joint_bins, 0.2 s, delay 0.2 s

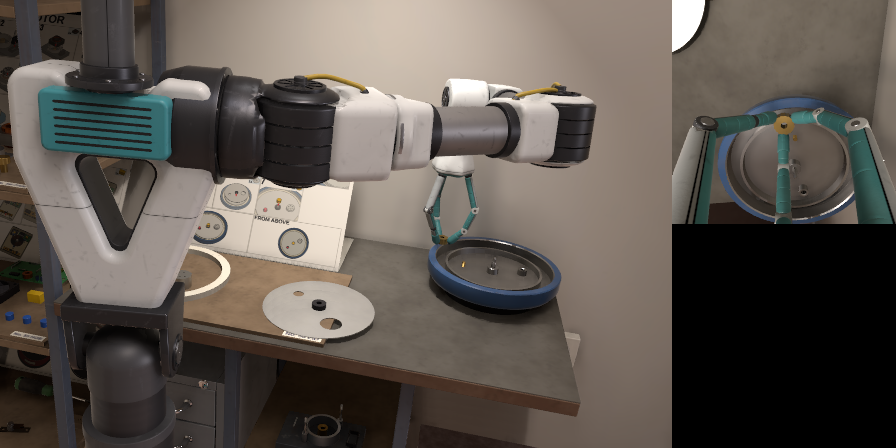R joints 93 71 -98 76 -89 84 -129, 538 -495 111, 0 0 -100, 70 -72 0, 20, tips 0 -16 199, 14 9 199, -15 8 199. Torso joints 373. Base. Camera -708 -255 633, 92 -1 -38, 2 -100 8

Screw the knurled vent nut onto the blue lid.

127 128 129 121 129 128 111 8 128 128 128 128 128 128 128 128 128 128 128 128 128
